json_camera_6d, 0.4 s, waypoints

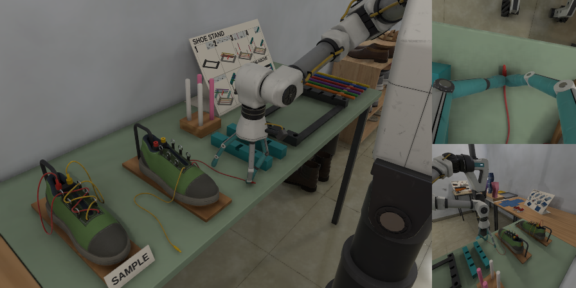R 92 97 968, 0 84 54, -88 26 -40, 70, tips 0 -3 199, 4 4 198, -99 57 192. Camera 1419, 1 -84 -54
{"arm": {"position": [0.092, 0.097, 0.968], "rotation": [0.475, 0.480, -0.738, -0.880, 0.257, -0.400], "gripper": 0.070, "thumb": [0.000, -0.003, 0.199], "index": [0.004, 0.004, 0.198], "middle": [-0.099, 0.057, 0.192]}}

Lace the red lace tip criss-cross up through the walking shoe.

{"arm": {"position": [0.091, 0.095, 0.965], "rotation": [0.476, 0.479, -0.738, -0.880, 0.256, -0.401], "gripper": 0.066, "thumb": [0.000, 0.001, 0.198], "index": [-0.002, -0.003, 0.195], "middle": [-0.099, 0.057, 0.192]}}
